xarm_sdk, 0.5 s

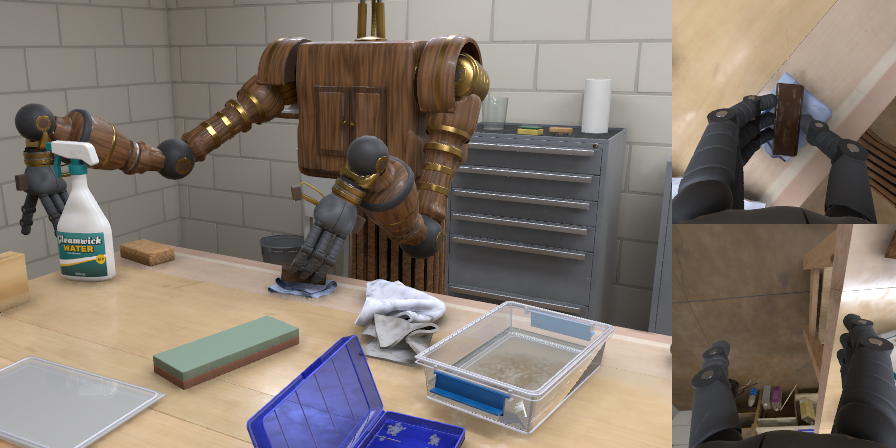R 661 -453 59, 0 0 -100, 0 100 0, 126, tips 0 -75 145, 23 74 147, 0 74 147, -23 74 147. L 558 134 43, 35 -36 -86, -80 -60 -7, 26, tips 0 26 144, 23 -16 147, 0 -17 147, -23 -17 146. Camera 1570 800 436, -83 -49 -25, -51 86 -1
right.set_servo_cartesian([661.4, -452.9, 59.4, 180.0, -0.1, 180.0])
right.set_gripper_position(850)
right.move_thumb(0.0, -75.3, 145.1)
right.move_index(23.0, 73.6, 146.7)
right.move_middle(0.0, 73.6, 146.7)
right.move_ring(-23.0, 73.6, 146.7)
left.set_servo_cartesian([558.2, 134.3, 42.7, -175.5, -29.9, -55.5])
left.set_gripper_position(172)
left.move_thumb(0.0, 25.8, 144.0)
left.move_index(23.0, -16.1, 146.8)
left.move_middle(0.0, -17.4, 146.6)
left.move_ring(-23.0, -17.3, 146.2)

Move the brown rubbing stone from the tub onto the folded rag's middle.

right.set_servo_cartesian([661.1, -452.9, 59.7, 180.0, 0.0, 179.9])
left.set_servo_cartesian([557.7, 134.3, 35.0, -175.3, -28.2, -55.2])
left.set_gripper_position(72)
left.move_thumb(0.0, 6.0, 137.0)
left.move_index(23.0, -4.5, 142.6)
left.move_middle(0.0, -6.8, 142.5)
left.move_ring(-23.0, -6.7, 142.3)
